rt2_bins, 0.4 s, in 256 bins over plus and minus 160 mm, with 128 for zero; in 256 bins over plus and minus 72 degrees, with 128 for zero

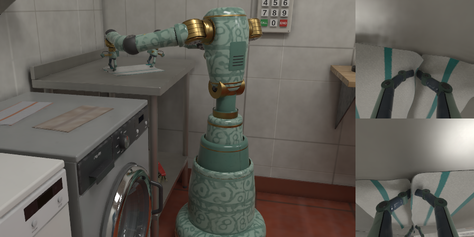R 462 164 909, -3 33 -94, -100 -8 1, 0, tips 0 -6 93, 0 2 93. L 457 381 910, 0 0 -100, 99 16 0, 0, tips 0 6 94, 0 -4 94. Camera -1227 1028 1226, 81 -50 -31, -52 -85 1

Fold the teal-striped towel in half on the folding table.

0 128 128 166 128 128 128 255 128 128 129 128 128 128 127 129 166 128 128 128 255 128 128 128 128 128 128
